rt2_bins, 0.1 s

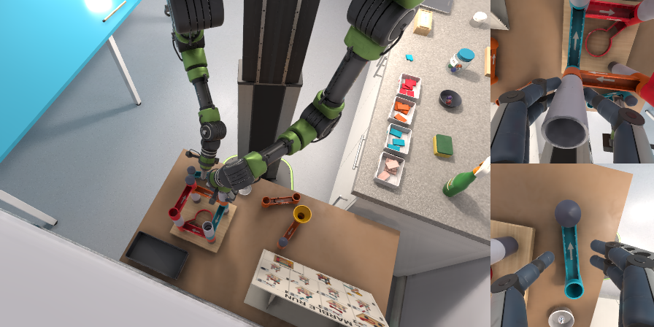R 179 -257 880, -7 -20 -98, -100 8 6, 49, tips 0 -34 145, 12 33 147, -12 32 146. L 338 -162 1014, 2 3 -100, -36 -93 -4, 27, tips 0 21 145, 12 -23 146, -12 -23 146. Base. Camera 736 -95 2065, -45 1 -89, -3 100 3

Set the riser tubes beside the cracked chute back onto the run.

0 128 128 128 128 128 128 156 128 128 128 128 128 128 128 128 128 128 128 127 128 128 128 231 128 128 128 128 128 128 128 128 128 128 128 128
